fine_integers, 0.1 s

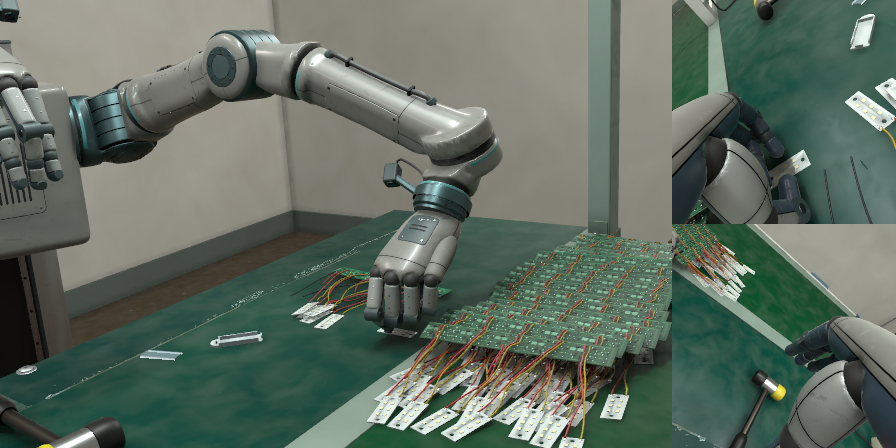R 552 0 231, 0 0 -100, 93 36 0, 93, tips 15 -10 122, 21 103 119, 4 105 123, -13 105 119, -28 101 98. L 628 351 2, -9 -4 -100, -43 90 0, 5, tips 18 -30 104, 18 -65 105, 7 -36 87, -8 -31 78, -18 -32 70. Camera 1302 -70 331, -86 45 -25, 48 87 -8
55176,-36,23059,17758,25905,34,9310,1482,-975,12203,2127,10339,11906,394,10491,12290,-1256,10536,11947,-2838,10149,9843,62814,35148,186,6687,-29713,284,544,1750,-3011,10411,1790,-6503,10508,654,-3606,8696,-830,-3137,7778,-1844,-3180,7028

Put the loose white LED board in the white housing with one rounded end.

55224,-7,23021,17766,25907,27,9310,1481,-970,12204,2128,10337,11907,393,10490,12291,-1256,10535,11947,-2838,10148,9843,62848,35147,134,6696,-29714,284,611,1711,-2962,10429,1752,-6592,10503,650,-3606,8704,-830,-3130,7750,-1814,-3202,7074
